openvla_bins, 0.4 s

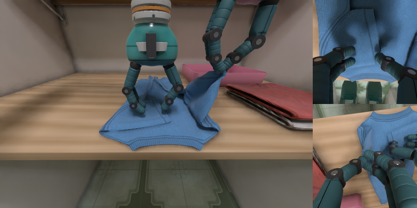R 121 -74 194, -12 88 46, -99 -14 1, 0, tips 0 -4 146, 12 7 148, -12 3 146. L -7 2 241, 0 89 47, 100 0 0, 34, tips 0 27 145, 12 -25 146, -12 -25 146. Base. Head 2 28. Camera 950, 0 -88 -47

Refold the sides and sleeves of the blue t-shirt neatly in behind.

128 128 128 128 128 128 0 128 128 128 128 128 128 128 128 128 127 136 132 128 128 128 73 128 128 128 128 128 128 128 128 128 128 128 128 128 128
